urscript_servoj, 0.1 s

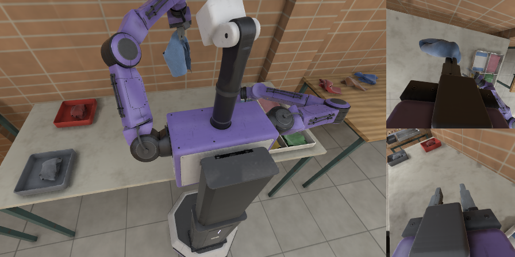R joints 111 93 54 135 -45 -24 -50, 440 -164 1015, 46 81 -38, 87 -49 0, 44. L joints 148 9 56 64 -11 -96 70, 559 28 1312, 38 -15 -91, -6 -99 14, 3. Torso joints 755. Base. Camera -306 190 1667, 63 -17 -76, -23 -97 3
servoj([1.9382, 1.6162, 0.9418, 2.3526, -0.7772, -0.4127, -0.8699]) # right
rq_move(137) # right
servoj([2.5907, 0.1616, 0.9850, 1.1196, -0.2002, -1.6683, 1.2229]) # left
rq_move(246) # left
set_torso([0.755])
set_base([0.000, 0.000, 0.0000])

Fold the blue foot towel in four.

servoj([2.5911, 0.1615, 0.9849, 1.1197, -0.2002, -1.6680, 1.2239]) # left
rq_move(255) # left
set_base([0.000, 0.000, 0.0002])
